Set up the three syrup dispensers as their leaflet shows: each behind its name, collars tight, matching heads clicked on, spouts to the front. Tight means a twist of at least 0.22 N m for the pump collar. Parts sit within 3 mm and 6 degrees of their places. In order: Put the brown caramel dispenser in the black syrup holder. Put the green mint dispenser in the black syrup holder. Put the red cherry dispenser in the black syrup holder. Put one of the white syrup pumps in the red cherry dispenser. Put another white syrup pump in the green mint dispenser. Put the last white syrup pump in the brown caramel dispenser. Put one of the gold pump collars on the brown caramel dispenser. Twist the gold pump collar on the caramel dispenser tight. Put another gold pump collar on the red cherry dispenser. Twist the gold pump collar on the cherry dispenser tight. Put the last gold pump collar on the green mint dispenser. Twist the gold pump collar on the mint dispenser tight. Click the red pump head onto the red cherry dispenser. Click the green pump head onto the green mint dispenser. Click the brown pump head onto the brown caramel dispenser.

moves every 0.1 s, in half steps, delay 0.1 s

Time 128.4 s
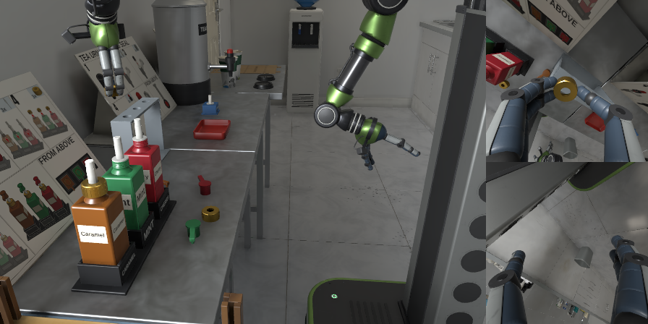C524 R609620522566574508437550560126t500425646i512574647m488574647e591507531 L427552471500600501457499590028t500522645i512477646m488477646e516481437

B479534500
B485524500
B493512500
hold
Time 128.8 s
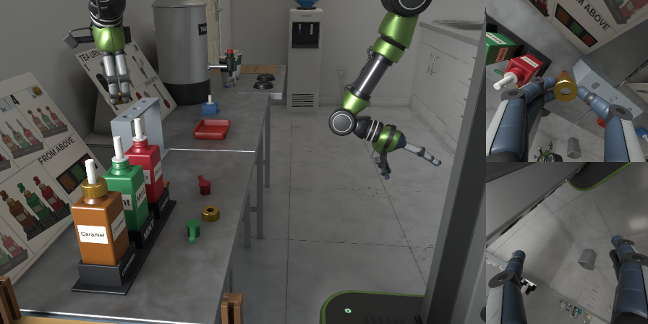C524 R616620508566574508437550560126t500425646i512574647m488574647e598507515 L434552457500600501458499591028t500522645i512477646m488477646e523480421

hold
hold
hold
hold
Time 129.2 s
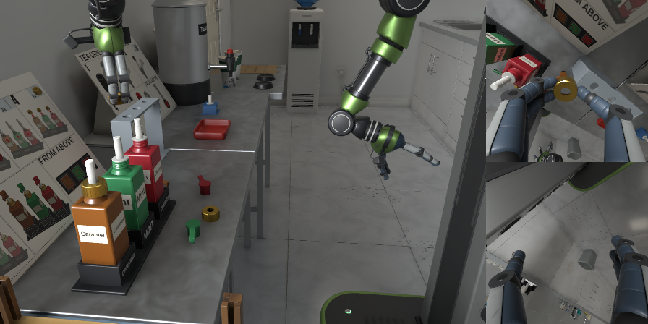C524 R615621509567574507437550559126t500425646i512574647m488574647e598507514 L433552459500600500458500591028t500522645i512477646m488477646e523480421

hold
hold
R500500500
hold
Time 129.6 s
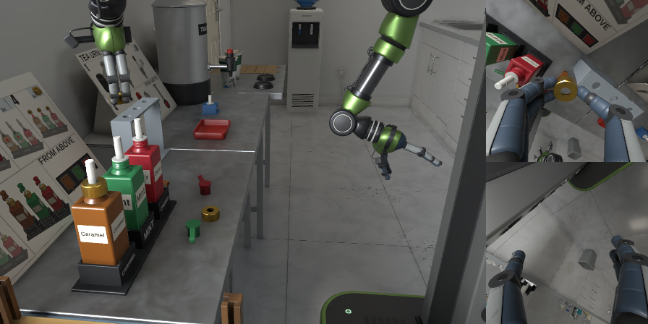C524 R616620508566574507437550560126t500425646i512574647m488574647e599507514 L434552457500600501457500591028t500522645i512477646m488477646e524481420

hold
hold
hold
L514480482500492500500
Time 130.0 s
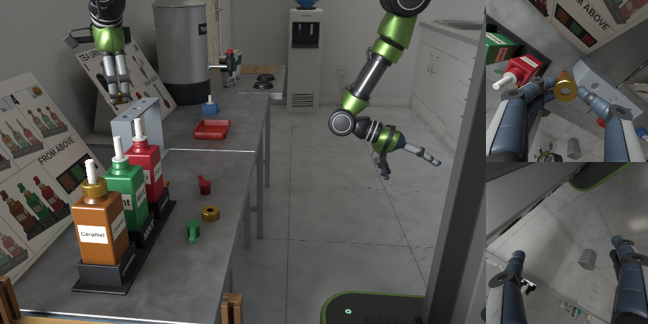C524 R615621509566574507437550559126t500425646i512574647m488574647e598507514 L433552458500600500458500591028t500522645i512477646m488477646e523481420

L524464463499480498500t500489497i500511497
L541458435497462500500
L557464413496448498500
L567482398496440495500
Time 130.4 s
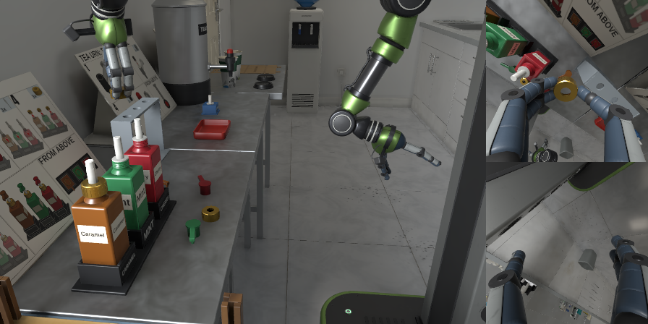C524 R615621508566574507437550560126t500425646i512574647m488574647e598507514 L436548453500600500449500586028t500522645i512477646m488477646e529486418

L568498395496438495500
L558516412496448495500
L543528433497462497500
L525526462499478498500
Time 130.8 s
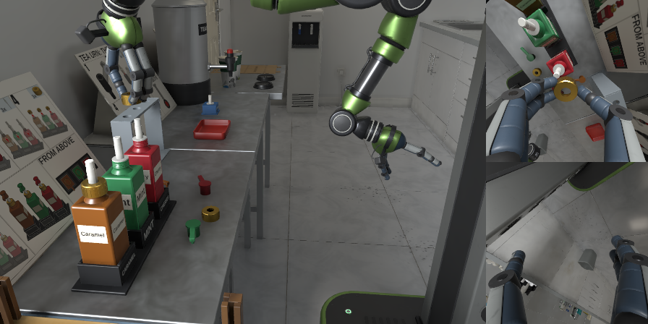C524 R615621508566574507437550560126t500425646i512574647m488574647e598507514 L447547435503600499422503563028t500523645i512478646m488477646e543496412

L513516481
hold
hold
L503498500497500500500
